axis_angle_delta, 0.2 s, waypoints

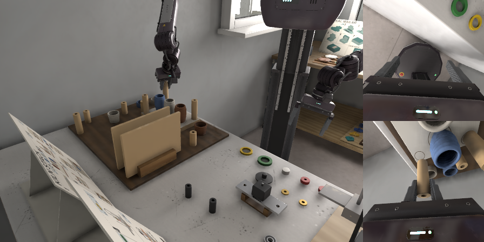R 176 -544 835, -32 -39 -86, 77 -64 0, 27. L 214 114 789, 22 -19 -96, 5 -98 20, 110. Base. Camera 1228 82 1322, -78 -40 -49, -45 89 -1

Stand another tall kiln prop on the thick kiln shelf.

right position: -0.4 0.4 -2.3; rotation: 0.28 -0.53 -0.80 0.7; gripper: 2.1
left position: 0.0 0.0 0.0
base: 0.0 0.0 0.0
